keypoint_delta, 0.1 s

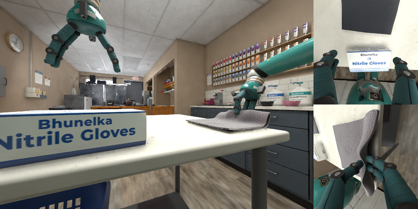R 339 34 429, -57 80 -20, 75 60 27, 3, tips 0 -13 147, 12 7 148, -12 6 147. L -188 -112 284, 0 100 0, 94 0 33, 126, tips 0 75 145, 12 -74 147, -12 -74 147. Head -20 0. Camera 927, 0 0 100, 100 0 0

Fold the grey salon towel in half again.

R473474491531524512527514511t500514494i500490496m500491496 L500500500
